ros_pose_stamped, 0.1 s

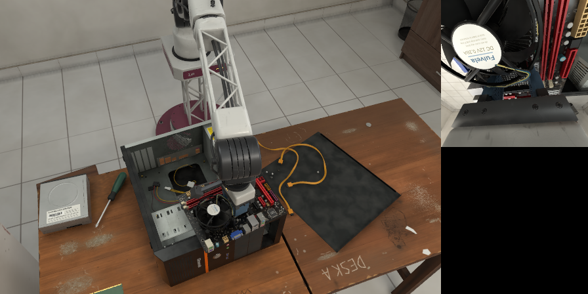R 1197 -195 208, 0 0 -100, -99 -15 0, 45. Camera 1664 -393 1034, -61 21 -76, 32 95 0
pose: {position: {x: 1.1971, y: -0.1948, z: 0.2080}, orientation: {x: -0.759, y: 0.652, z: 0.002, w: 0.000}}
gripper: {position: 0.0448}

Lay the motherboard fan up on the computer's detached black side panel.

pose: {position: {x: 1.1971, y: -0.1948, z: 0.2340}, orientation: {x: -0.759, y: 0.652, z: -0.001, w: -0.001}}
gripper: {position: 0.0347}
